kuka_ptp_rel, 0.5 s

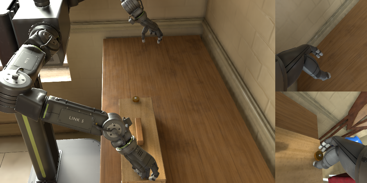R joints 43 103 -66 98 69 -37 45, 410 -599 111, 0 0 -100, 86 -51 0, 41, tips 12 12 105, 20 66 105, 5 66 105, -8 34 55, -19 33 49. L joints 100 45 -100 120 59 -71 75, 510 112 193, 0 0 -100, -99 12 0, 60, tips 12 -3 104, 20 -75 106, 6 -76 105, -8 -34 55, -18 -33 50. Torso joints 742. Base. Camera 349 -1167 893, 6 78 -62, 100 -7 0

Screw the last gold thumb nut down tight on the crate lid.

R: PTP_REL {A1 0.00, A2 0.21, A3 0.00, A4 0.14, A5 0.16, A6 0.02, A7 -0.09}
R: GRIP(7.7)
R: SET_thumb({thumb_x 2.2, thumb_y 22.6, thumb_z -5.4})
R: SET_index({index_x -0.8, index_y -13.3, index_z -2.7})
R: SET_middle({middle_x 0.1, middle_y -12.5, middle_z -3.4})
R: SET_ring({ring_x 0.0, ring_y 0.0, ring_z -3.0})
R: SET_little({little_x 0.2, little_y -0.5, little_z -1.6})
L: PTP_REL {A1 -0.01, A2 -0.05, A3 -0.01, A4 -0.07, A5 0.01, A6 0.01, A7 -0.02}
L: GRIP(59.9)
